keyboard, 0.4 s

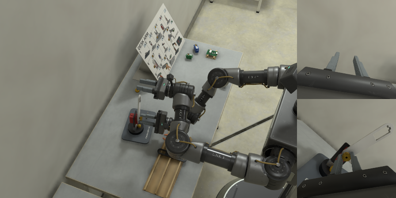R -84 1540 1097, -97 -3 25, 16 -82 54, 24. L -79 1277 1100, -97 -4 24, 23 25 94, 44. Base. Camera 1657, -3 78 62, 100 3 0

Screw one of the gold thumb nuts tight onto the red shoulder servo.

R> k47 q1 j12 x24
